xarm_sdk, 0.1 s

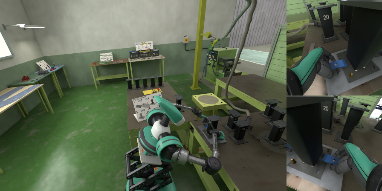R 682 6 49, 3 44 -90, 100 -5 1, 12, tips 16 29 124, 15 66 125, 6 45 63, -10 43 56, -22 42 51. L 689 184 49, -2 -50 -87, -100 5 0, 12, tips 16 -29 124, 16 -66 125, 6 -45 63, -10 -43 55, -22 -42 51. Base. Camera -119 -905 1075, 11 89 -44, 98 -16 -8
right.set_servo_cartesian([681.8, 6.2, 49.2, 179.4, -26.3, 87.6])
right.set_gripper_position(102)
right.move_thumb(16.3, 29.2, 124.0)
right.move_index(15.0, 66.3, 124.6)
right.move_middle(6.3, 45.2, 62.8)
right.move_ring(-10.0, 43.3, 55.7)
right.move_little(-21.8, 41.8, 51.2)
left.set_servo_cartesian([689.0, 184.2, 48.6, -179.9, -29.9, -92.9])
left.set_gripper_position(102)
left.move_thumb(16.3, -28.6, 124.2)
left.move_index(16.3, -65.6, 125.2)
left.move_middle(6.3, -44.7, 63.1)
left.move_ring(-10.5, -43.4, 55.5)
left.move_little(-22.3, -41.8, 50.6)
base.move(0.0, 0.0, 0.0)

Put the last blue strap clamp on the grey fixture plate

right.set_servo_cartesian([682.2, 6.3, 46.7, 179.2, -26.4, 87.7])
right.set_gripper_position(0)
right.move_thumb(18.2, 50.3, 117.0)
right.move_index(18.3, 46.1, 117.8)
right.move_middle(6.4, 44.5, 62.5)
right.move_ring(-10.1, 43.6, 55.4)
right.move_little(-21.2, 41.0, 52.0)
left.set_servo_cartesian([688.4, 184.7, 45.0, -179.9, -29.9, -92.9])
left.set_gripper_position(0)
left.move_thumb(18.4, -49.4, 117.2)
left.move_index(18.9, -44.5, 117.9)
left.move_middle(6.3, -44.8, 63.1)
left.move_ring(-10.7, -43.6, 55.4)
left.move_little(-21.6, -42.0, 51.3)
